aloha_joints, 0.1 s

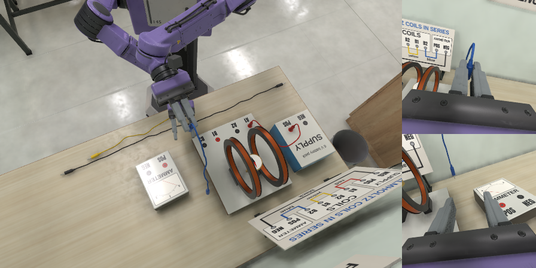R joints 119 -1 48 101 3 81 108, 607 58 154, 97 13 -20, 14 -99 0, 51. L joints 136 0 58 62 44 91 58, 698 79 453, 85 44 -28, 46 -89 0, 11. Torso joints 731. Base. Camera 966 84 1059, -37 3 -93, 0 100 4
[2.371, 0.007, 1.008, 1.080, 0.764, 1.585, 1.013, 0.12, 2.084, -0.021, 0.841, 1.765, 0.052, 1.414, 1.878, 0.55, 0.731, 0.000, 0.000, 0.000]

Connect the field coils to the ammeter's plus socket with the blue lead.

[2.472, -0.004, 0.970, 1.221, 0.678, 1.639, 1.112, 0.01, 2.083, -0.002, 0.855, 1.771, 0.037, 1.368, 1.884, 0.55, 0.731, 0.000, 0.000, 0.000]
